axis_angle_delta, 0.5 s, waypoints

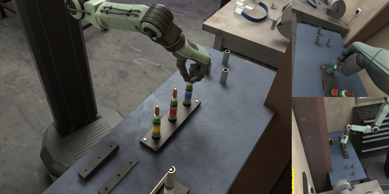R 587 196 152, -1 -1 -100, 46 89 -1, 0, tips 18 47 148, 31 66 149, 7 63 149, -13 50 69. Base. Camera 1077 -351 767, -57 43 -70, 60 80 0

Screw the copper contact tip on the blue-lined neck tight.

position: -0.1 0.2 0.1; rotation: 0.00 -0.02 -1.00 37.7; gripper: 0.0; thumb: 0.3 1.2 -0.3; index: -0.2 -0.7 -0.3; middle: 0.0 -0.4 -0.1; ring: 0.0 0.2 -0.1
base: 0.0 0.0 0.0
